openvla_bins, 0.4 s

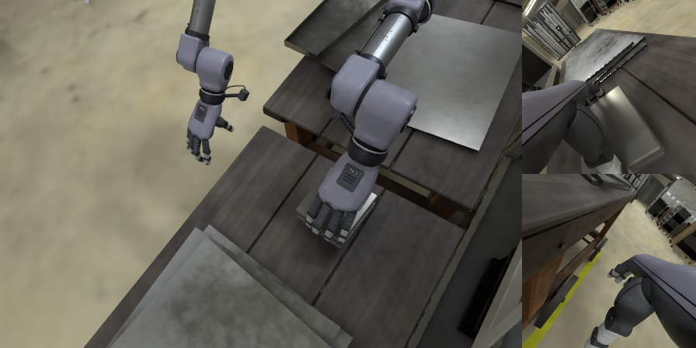R -121 -84 911, 18 44 88, -59 77 -26, 96, tips 15 -12 123, 26 105 124, 5 106 125, -16 106 122, -40 102 103. L 148 58 648, 18 45 88, 65 -72 24, 96, tips 15 17 120, 27 -114 119, 5 -114 120, -17 -113 118, -41 -107 99. Base. Camera 1390, -18 -44 -88

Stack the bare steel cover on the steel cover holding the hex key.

128 128 128 128 128 128 255 128 128 128 128 128 128 128 128 128 128 128 128 128 128 128 130 128 131 128 128 128 255 128 128 128 128 128 128 128 128 128 128 128 128 128 128 128 128 128 128
